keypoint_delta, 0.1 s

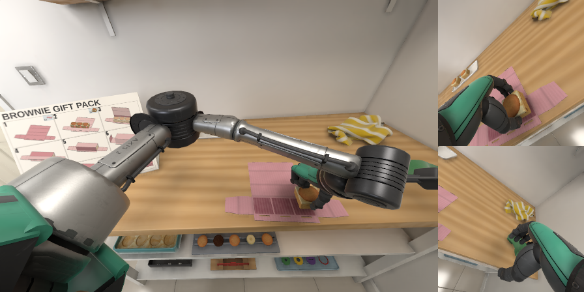R 488 203 180, 0 100 -1, 16 1 99, 69, tips 15 5 124, 21 88 126, 4 88 125, -12 89 122, -27 88 110. L 216 353 232, 0 100 1, -7 1 -100, 47, tips 15 -15 124, 24 -77 125, 6 -77 125, -10 -43 56, -22 -41 51. Base. Head 28 30. Camera 413, -4 60 80, 100 7 0

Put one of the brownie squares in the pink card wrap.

R500500500499499495500499504i500500500m500500500r500500500l499503499 L497519500502500514499500485t501483497i499510498m500509498r500500500l501501501 B500500500 E499500
